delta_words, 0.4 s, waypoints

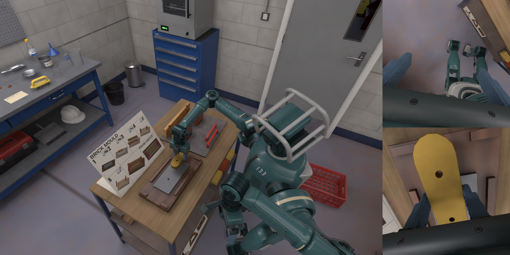R -64 1044 837, 0 100 0, 89 0 -46, 52. L 118 731 319, 0 100 0, -11 0 99, 110. Base. Camera 1135, 0 69 72, 100 0 0

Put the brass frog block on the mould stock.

R left 38 up 5 near 82 cw 3 close 10 L right 1 near 1 tipaway 0 B500500500
